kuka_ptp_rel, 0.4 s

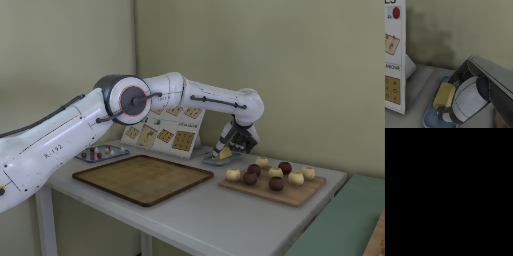R joints 15 54 48 31 60 -36, 903 -26 39, 4 59 -81, 100 -7 0, 45, tips 21 20 176, 21 110 178, 9 62 104, -14 57 92, -30 55 84. Torso joints 320. Base. Camera -85 -568 343, 81 56 -19, 57 -82 -1

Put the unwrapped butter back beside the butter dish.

PTP_REL {A1 -0.06, A2 0.27, A3 0.25, A4 0.43, A5 -0.47, A6 -0.29}
GRIP(48.4)
SET_thumb({thumb_x -0.5, thumb_y -8.5, thumb_z 0.5})
SET_index({index_x -0.2, index_y 8.9, index_z 0.2})
SET_ring({ring_x 0.1, ring_y 0.0, ring_z 1.6})
